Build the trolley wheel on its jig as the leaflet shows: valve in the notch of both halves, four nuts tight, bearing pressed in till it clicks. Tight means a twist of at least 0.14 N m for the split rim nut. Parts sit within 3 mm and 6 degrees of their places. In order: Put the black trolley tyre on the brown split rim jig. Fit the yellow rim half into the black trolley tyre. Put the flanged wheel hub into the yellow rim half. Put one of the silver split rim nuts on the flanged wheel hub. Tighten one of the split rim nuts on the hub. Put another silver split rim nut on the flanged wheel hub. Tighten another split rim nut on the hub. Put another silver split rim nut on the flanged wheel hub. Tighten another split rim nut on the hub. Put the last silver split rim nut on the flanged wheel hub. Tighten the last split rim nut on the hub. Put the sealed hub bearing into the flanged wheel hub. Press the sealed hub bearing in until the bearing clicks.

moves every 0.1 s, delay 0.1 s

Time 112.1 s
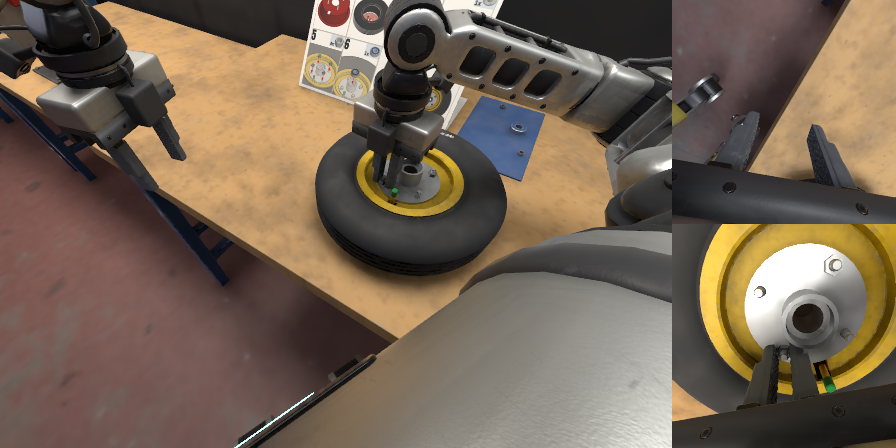C554 R521584336500600500572500431014e590546325 L442567324500600500529500596050e405513262 E468554

hold
hold
R501500500500501499514
R501500500500501499504
R500493500
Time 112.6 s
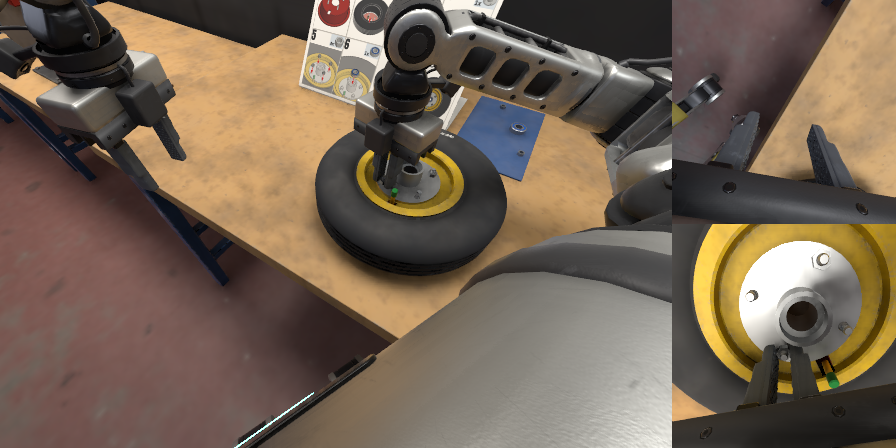C554 R521584336500600500570500429028e590546325 L442567324500600500529500596050e405513262 E468554

R499482500e499491504
R507474505500497500500e504480502
R521472515500492500500
R534479525499486500500
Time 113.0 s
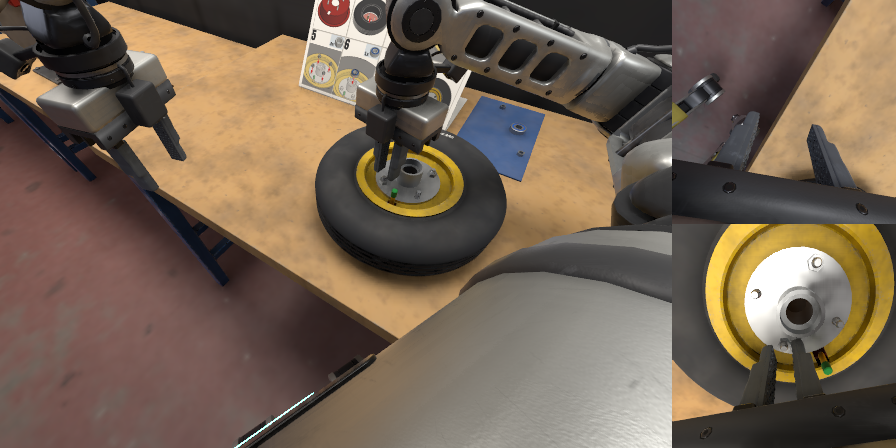C554 R523576338500600500572500431017e593540325 L442567324500600500529500596050e405513262 E468554

R544491533499482500500
R549501537500479500500
R551505538500477500500
R552506537500476500500
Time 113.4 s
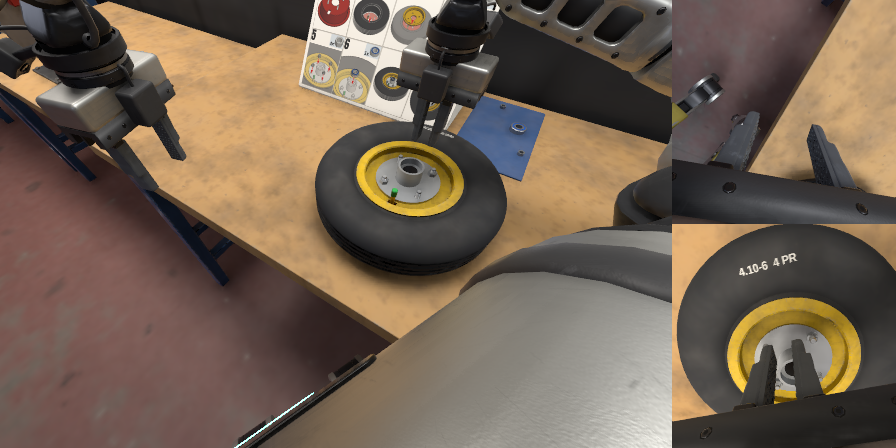C554 R542573352500600500588500453017e604531315 L442567324500600500529500596050e405513262 E468554

R553506535501475500500
R554506532501475500500
R556507528500475499500
R558509524500475499500
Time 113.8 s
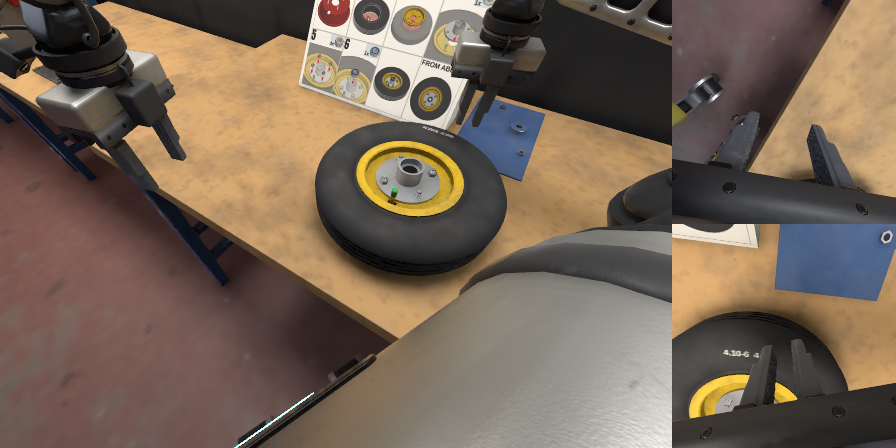C554 R565575367499600500599500487017e609525309 L442567324500600500529500596050e405513262 E468554

R559510518501476500500
R559511512501478500500
R557513508500480499500
R546516505500484499500
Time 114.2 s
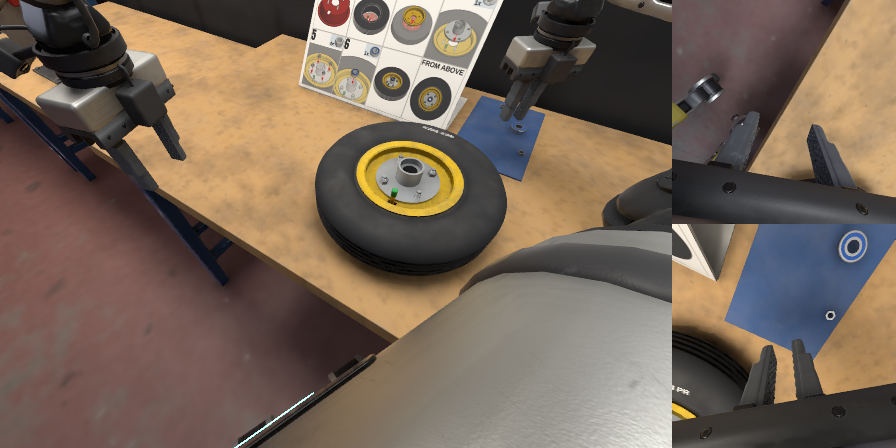C554 R590580374499600500598501521017e611521305 L442567324500600500529500596050e405513262 E468554

R530518503500489499500
R515514501501494500500
R505507501
hold
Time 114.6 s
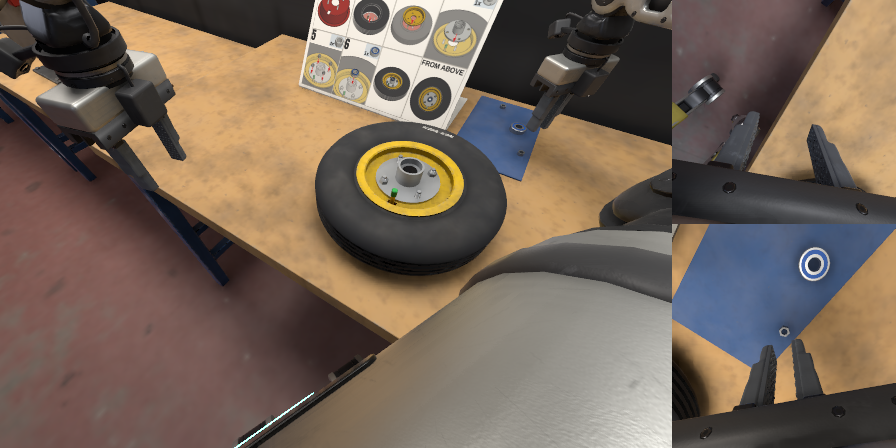C554 R601586375500600500594500534017e611521304 L442567324500600500529500596050e405513262 E468554

R499500500
hold
R499506499500499499507
R499516498500498500500
R499524498499497500500
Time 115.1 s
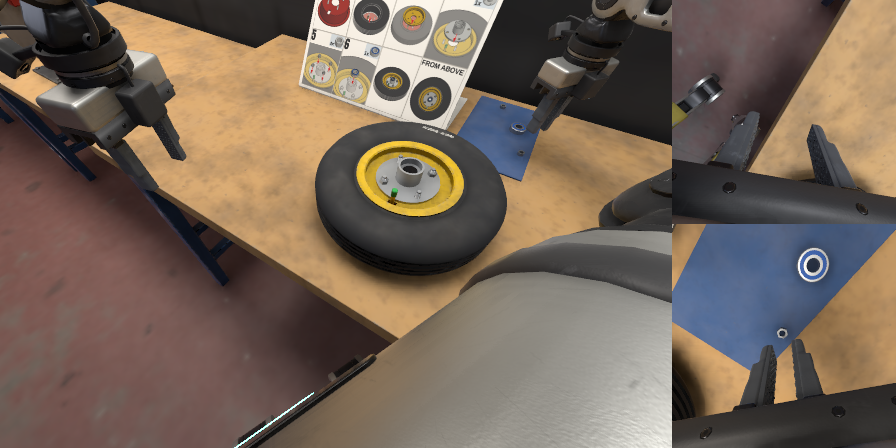C554 R601588375500600500594500535024e611521305 L442567324500600500529500596050e405513262 E468554

R499528498500497500500
R499527499500497500500
R499520499
R500512500
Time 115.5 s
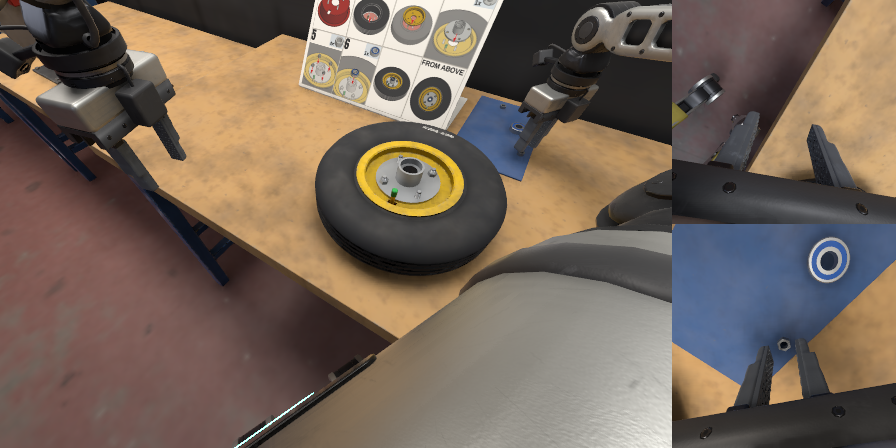C554 R601599375500600500592500539024e610523306 L442567324500600500529500596050e405513262 E468554

R500505500
R500501500
hold
hold
R500500500500500500476
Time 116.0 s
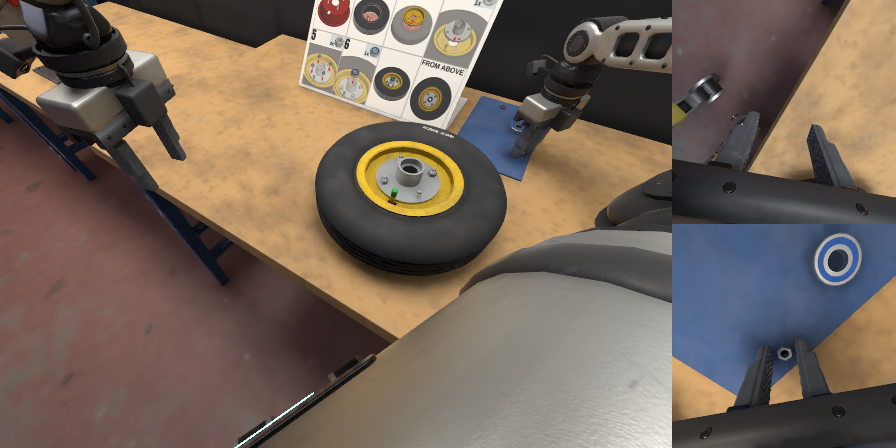C554 R601601375500600500592500539024e610523307 L442567324500600500529500596050e405513262 E468554

hold
hold
hold
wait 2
R500488500500497500500
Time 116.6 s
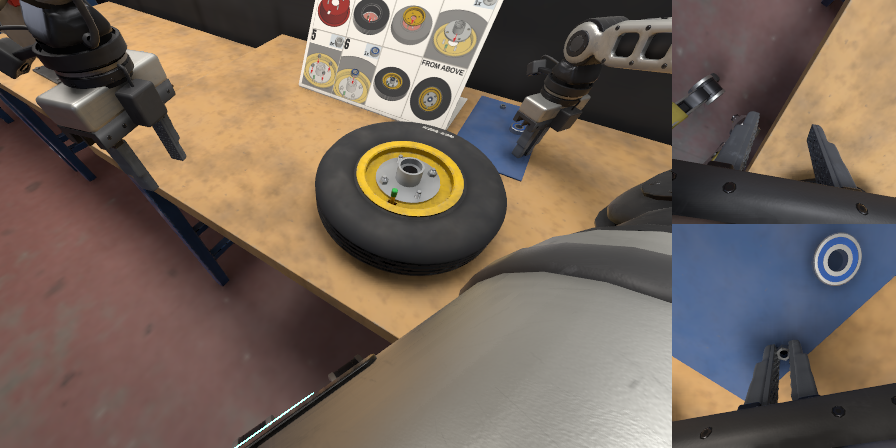C554 R601601375500600500592500539012e610523307 L442567324500600500529500596050e405513262 E468554

R498475499500492500500
R489465496500477500500
R479463493500462500500
R471468490500454500500
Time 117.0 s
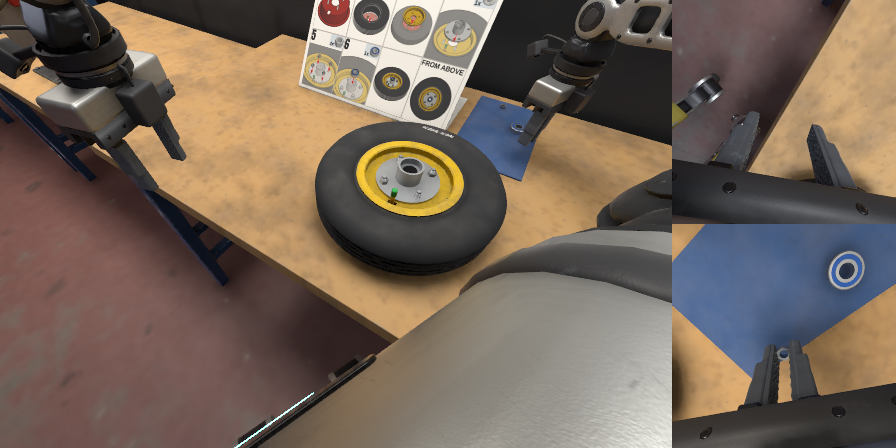C554 R596588373500600500575500567012e612519304 L442567324500600500529500596050e405513262 E468554

R467477488500452500500
R465484488500452500500
R465488488499452500500
R465491488499452500500
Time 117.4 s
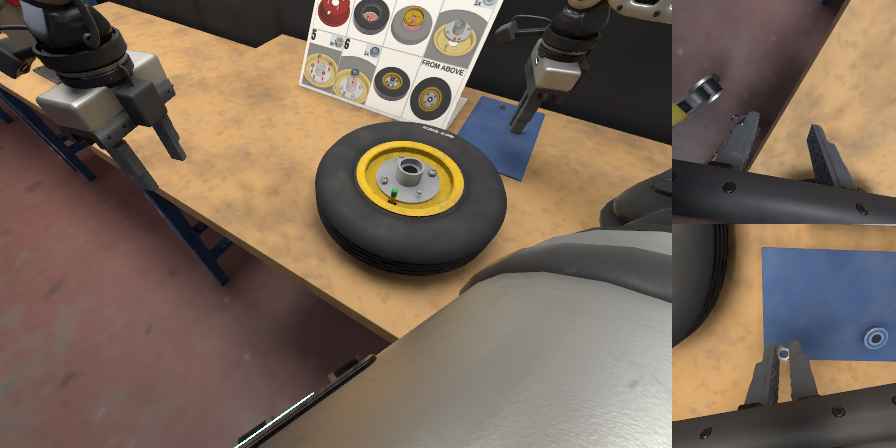C554 R582580368500600500512500599012e612518302 L442567324500600500529500596050e405513262 E468554

R465493489499452500500
R465494489500453500500
R465494488500453501500
R466494488500452501500
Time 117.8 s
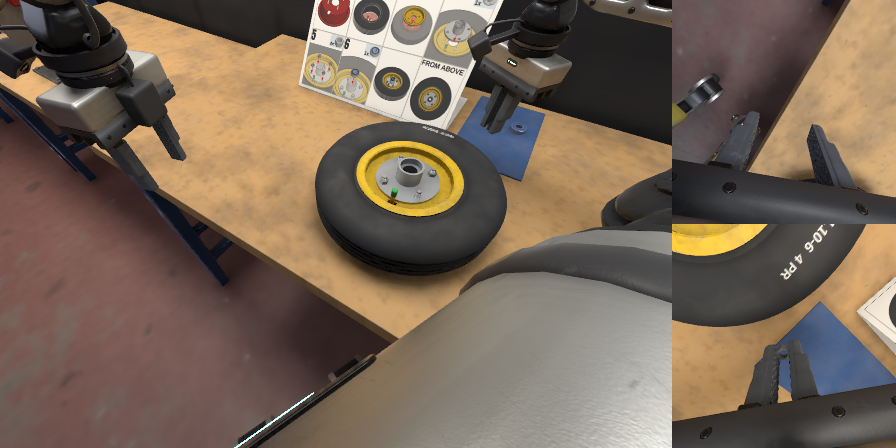C554 R567577362500600500445500583012e611521305 L442567324500600500529500596050e405513262 E468554

R466495488500452500500
R465495488500452500500
R464495488499452500500
R463494488499452500500
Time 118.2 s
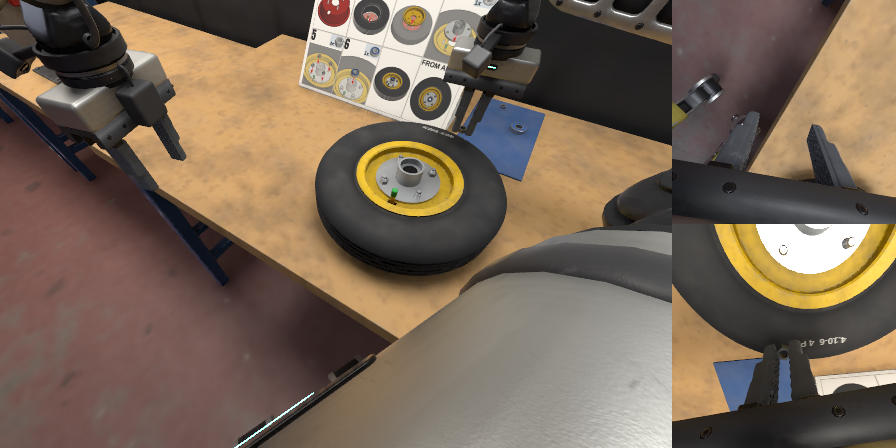C554 R552574357500600500403500526012e607527311 L442567324500600500529500596050e405513262 E468554

R462495487500453500500e482519522
R460496486500453500500e478519523
R459499486500454500500e476519523
R467506488500463500500
